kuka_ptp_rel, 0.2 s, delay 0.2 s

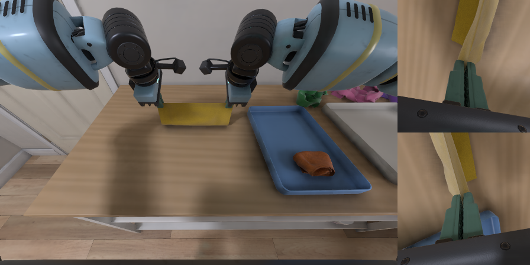R joints 140 27 -93 98 82 -85 -19, 600 -100 879, 37 0 -93, 93 0 37, 2. L joints 143 32 -95 100 83 -82 -21, 600 128 881, 38 0 -93, -93 0 -38, 2. Torso joints 247. Base. Head 0 49. Camera 240 0 1144, 66 0 -75, 0 -100 0

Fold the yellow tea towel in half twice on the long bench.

R: PTP_REL {A1 -0.68, A2 0.84, A3 -1.37, A4 3.60, A5 -1.24, A6 0.94, A7 3.02}
R: GRIP(0.0)
L: PTP_REL {A1 -0.83, A2 1.21, A3 -1.10, A4 3.83, A5 -1.52, A6 0.81, A7 2.89}
L: GRIP(0.0)
SET_torso({t1 2.5})
